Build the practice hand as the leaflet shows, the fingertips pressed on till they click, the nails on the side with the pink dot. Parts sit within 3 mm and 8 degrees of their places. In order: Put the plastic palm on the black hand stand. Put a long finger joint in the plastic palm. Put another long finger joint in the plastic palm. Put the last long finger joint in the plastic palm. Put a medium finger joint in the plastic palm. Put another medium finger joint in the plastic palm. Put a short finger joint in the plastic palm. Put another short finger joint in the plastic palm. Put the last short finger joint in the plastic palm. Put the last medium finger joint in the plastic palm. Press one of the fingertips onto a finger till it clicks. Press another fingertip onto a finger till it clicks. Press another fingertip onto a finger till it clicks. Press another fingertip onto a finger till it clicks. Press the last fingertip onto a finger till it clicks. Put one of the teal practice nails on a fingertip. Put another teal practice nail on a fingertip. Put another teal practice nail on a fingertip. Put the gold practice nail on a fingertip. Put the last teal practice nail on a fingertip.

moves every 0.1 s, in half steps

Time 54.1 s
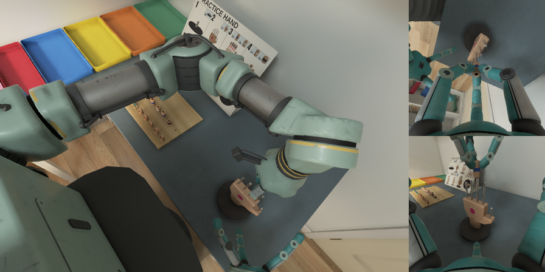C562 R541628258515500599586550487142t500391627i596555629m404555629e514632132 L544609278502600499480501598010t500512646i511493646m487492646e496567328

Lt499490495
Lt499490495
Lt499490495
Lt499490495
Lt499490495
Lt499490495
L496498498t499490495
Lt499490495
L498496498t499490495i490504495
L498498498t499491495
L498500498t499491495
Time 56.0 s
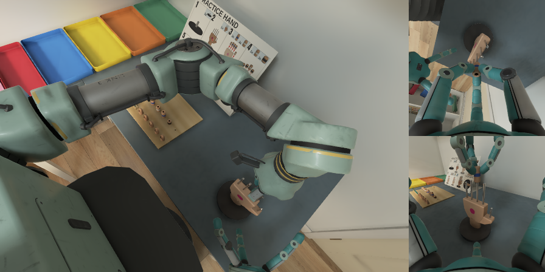C562 R541628258515500599586550487142t500391627i596555629m404555629e514632132 L544613277502600499480501598010t500512646i511493646m487493646e496570328

L496510500t499490496
L498510500t499490496
L498510500t499490495
L498508500t499490495
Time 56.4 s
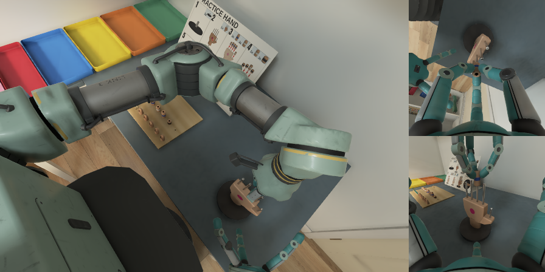C562 R541628258515500599586550487142t500391627i596555629m404555629e514632132 L544615277502600499480501598010t500512646i511493646m487492646e496571328

Lt499490495
L496500500t499490495
Lt499490495
Lt499490495
Lt499490495
Lt499492496i492504496m513508493
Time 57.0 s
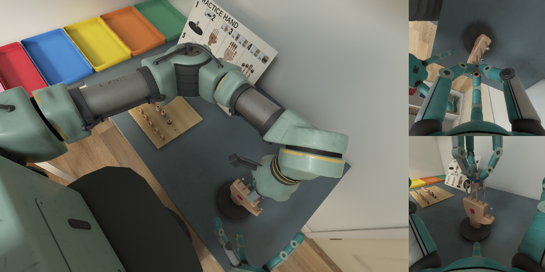C562 R541628258515500599586550487142t500391627i596555629m404555629e514632132 L544616277503600499480501598010t500512646i511493646m487492646e496572328

Lt499496498i497502498m506504497
Lt500501500i501500500m499500500
Lt500502500i501499500m498499500
Lt500503500i502498500m498499500
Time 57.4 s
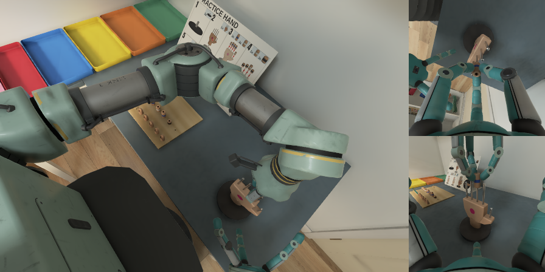C562 R541628258515500599586550487142t500391627i596555629m404555629e514632132 L544616277502600499480501598014t500514647i513493646m485491647e496572328

Lt500504500i503498500m497498500
L498498500t500507500i505497500m495497500
Lm496498500
Lm499499500
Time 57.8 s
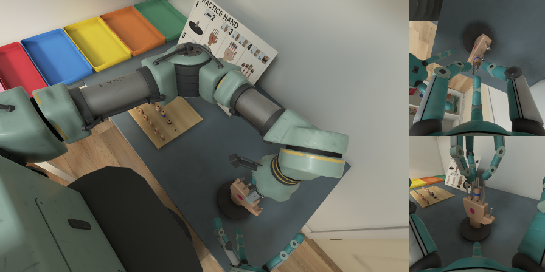C562 R541628258515500599586550487142t500391627i596555629m404555629e514632132 L544616277502600499480501598025t500521647i517490646m481489647e496572328

Lt500501500
hold
hold
L496492500t500505500i505497501m496498500
L496484498
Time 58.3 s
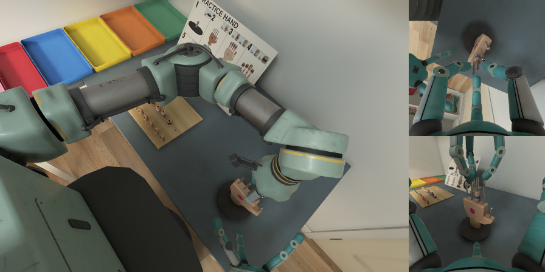C562 R541628258515500599586550487142t500391627i596555629m404555629e514632132 L544616277502600499480501598027t500522647i519489646m482489647e496572328

L498472500i504498500m496498500
L496462504
L487460517500498500500
L472464532
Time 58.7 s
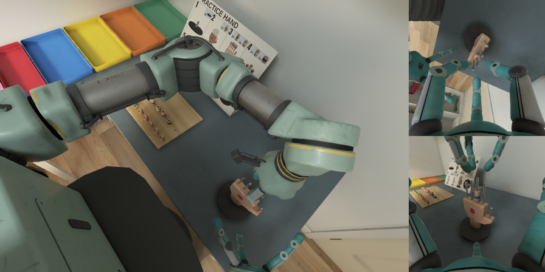C562 R541628258515500599586550487142t500391627i596555629m404555629e514632132 L543610278503600499480501598035t500526647i522487646m478487647e495567329

L455476551500496500500e463496546
L442490565500494500500
L433502574500490502500
L427510578500490502500
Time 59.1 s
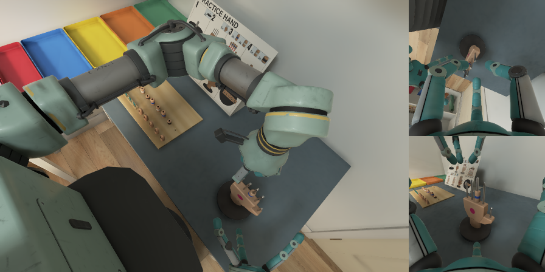C562 R541628258515500599585550487142t500391627i596555629m404555629e514633132 L534608289503600499476501597036t500526647i522487646m478487647e486568339

L423514581500490502500
L423518581500490502500
L425520582500490502500
L427524582500490502500
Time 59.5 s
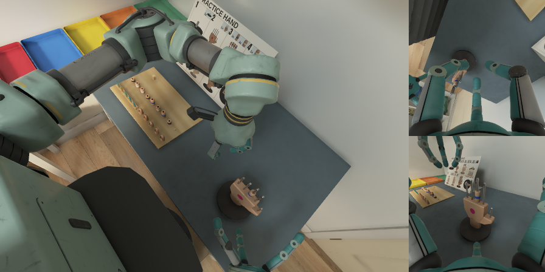C562 R541628258515500599586550487142t500391627i596555629m404555629e514633132 L520611305502600499470501595036t500526647i522487646m478487647e470571352

L429526586500492500500
L428528590500492500500
L427534586502490502500
L427538582502490502500
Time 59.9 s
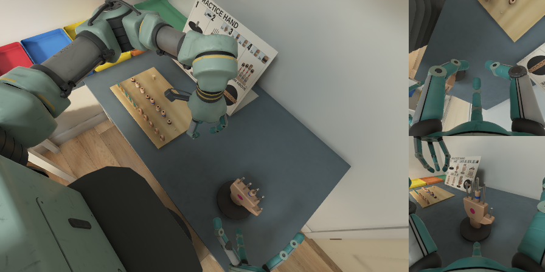C562 R541628258515500599586550487142t500391627i596555629m404555629e515633132 L507617321502600499464501593036t500526647i522487646m478487647e450575361

L427540578502490502500e396528524
L425536578500490500500
L425534578500490500500
L425532580500490502500
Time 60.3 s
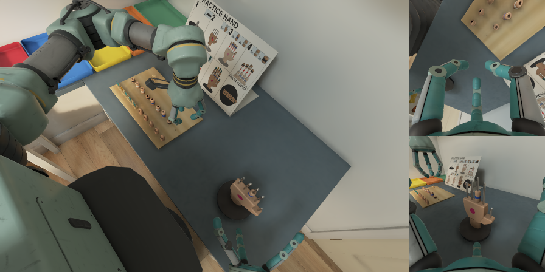C562 R541628258515500599586550487142t500391627i596555629m404555629e515633132 L493625336501600499458501591036t500526647i522487646m478487647e429579364

L427534578502490502500
L431538576502492502500
L438548568500492500500
L444558561500492500500
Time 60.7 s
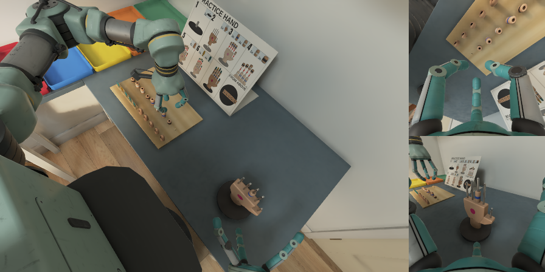C562 R541628258515500599586550487142t500391627i596555629m404555629e515633132 L480632351500600499453501588036t500526647i522487646m478487647e411581364

L457562543
L470560530
L483556517
L489554511
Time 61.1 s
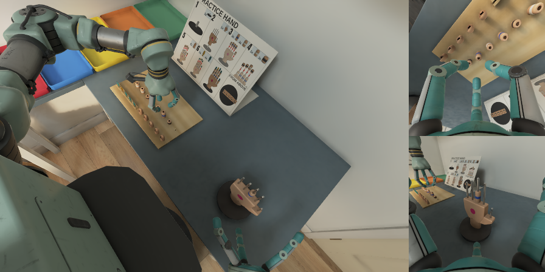C562 R541628258515500599586550487142t500391627i596555629m404555629e515633132 L474644358500600499451501587036t500526647i522487646m478487647e403585362

L494546506
L496538502
L498526500
L500516498
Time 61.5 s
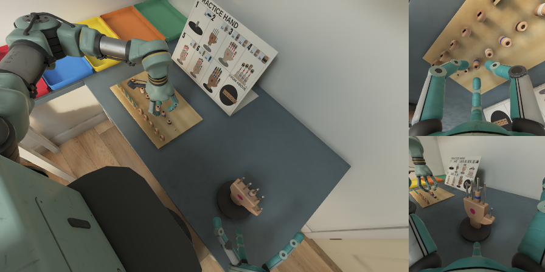C562 R541628258515500599586550487142t500391627i596555629m404555629e515633132 L473652359500600499451501587036t500526647i522487646m478487647e403589361

hold
L500500498
hold
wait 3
L502498496
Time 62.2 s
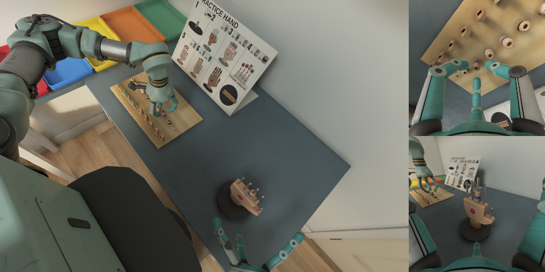C562 R541628258515500599586550487142t500391627i596555629m404555629e514633132 L473654359500600499451501587036t500526647i522487646m478487647e403589361

hold
hold
L498496498
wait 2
L500500500
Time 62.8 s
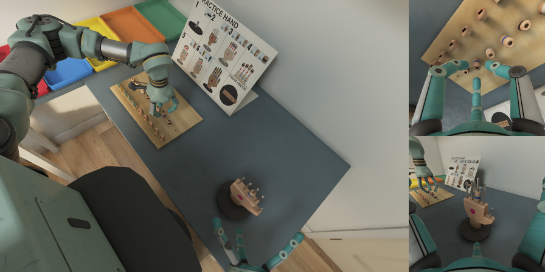C562 R541628258515500599586550487142t500391627i596555629m404555629e514633132 L473654358500600499451501587036t500526647i522487646m478487647e403589361

L500504500
L500510500
L498514500
L498514500
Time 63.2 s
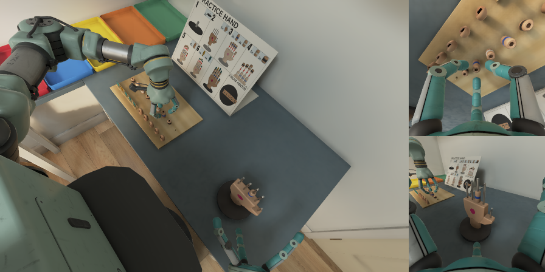C562 R541628258515500599586550487142t500391627i596555629m404555629e515633132 L473656359500600499451501587036t500526647i522487646m478487647e403590361

L498514498502500500500
L498510498
L498506498
L498504498
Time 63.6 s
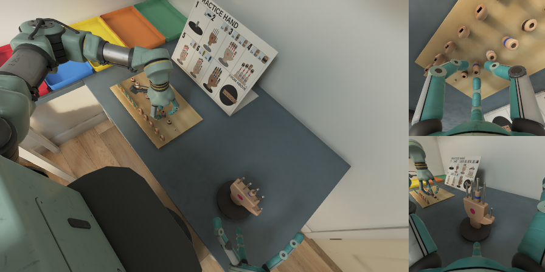C562 R541628258515500599586550487142t500391627i596555629m404555629e514633132 L473658359500600500451500587035t500524646i522487646m478487647e403591360

hold
Lt500502501
Lt500503501
hold
Lt500498501i497502500m504502500
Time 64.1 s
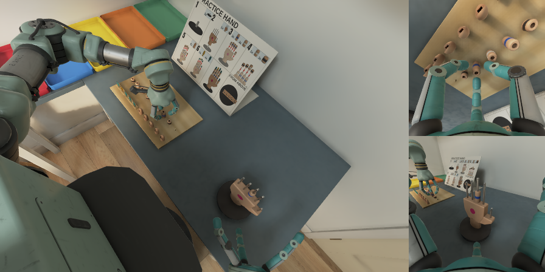C562 R541628258515500599586550487142t500391627i596555629m404555629e514633132 L473658359500600500451500587034t500524646i522487646m478487647e404591360

Lt500497501i496502500m504503500
Lt500496500m504503500
Lt500494500i496502500m504503500
Lt500494500i496502500m505503500
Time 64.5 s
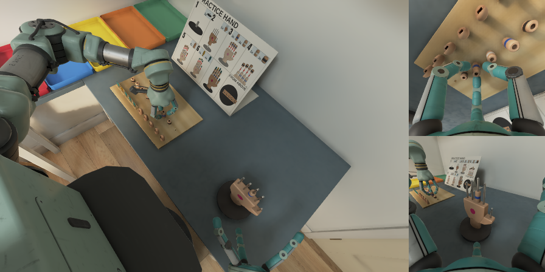C562 R541628258515500599586550487142t500391627i596555629m404555629e515633132 L473658359500600500451500587025t500520647i519489646m482490647e403592360

Lt500495500i496502500
Lt500495500i496502500m505503500
Lt500495500i496502500m505503500
Lt500495500i496502500m505503500
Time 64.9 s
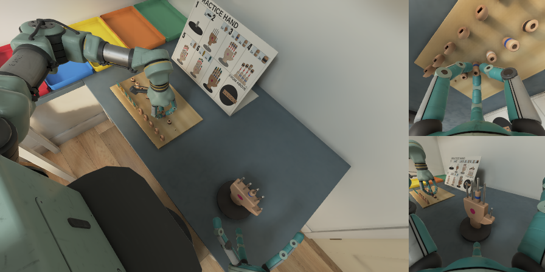C562 R541628258515500599586550487142t500391627i596555629m404555629e515633132 L473658359500600500451500587014t500514647i515491647m487493647e403592360

Lt500499500i500501500m501501500
Lt500496497i495504497m506504496
Lt500492495i489507494m512506493
Lt500489494i486508492m515508491
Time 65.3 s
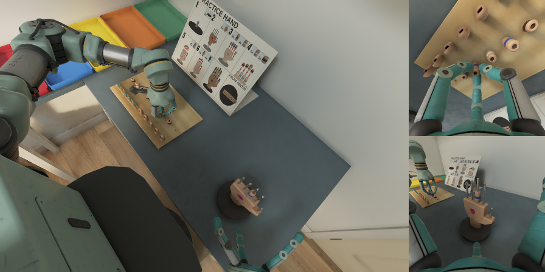C562 R541628258515500599586550487142t500391627i596555629m404555629e514633132 L473658359500600500451500587011t500512646i514492646m489494646e403592360

Lm513507492
Lt500492496i488506494m510506494
Lt500493497i490505495m508504496
hold
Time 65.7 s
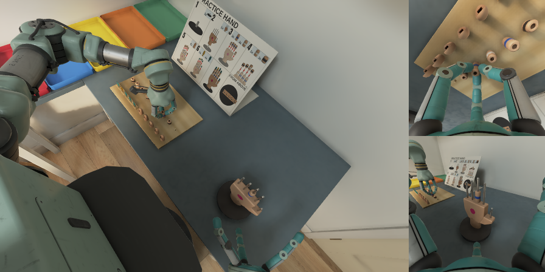C562 R541628258515500599586550487142t500391627i596555629m404555629e514633132 L473658359500600500451500587011t500512646i514492646m489494646e403592360

hold
L500492498m509504495
L500486498
L500478498
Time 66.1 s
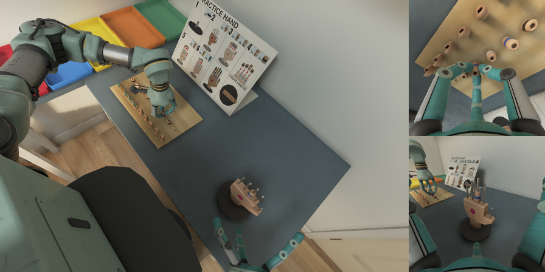C562 R541628258515500599586550487142t500391627i596555629m404555629e514633132 L473658359500600500451500587011t500512646i514492646m489494646e403591360

L498472500
L500462502
L500454502
L502444498
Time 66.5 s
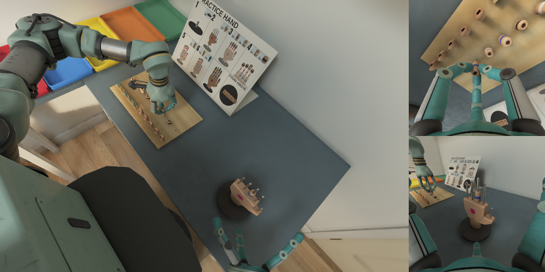C562 R541628258515500599586550487142t500391627i596555629m404555629e514633132 L473651359500600500451500587011t500512646i514492646m489494646e403588361

L502434494
L507424488
L513420481
L528418468
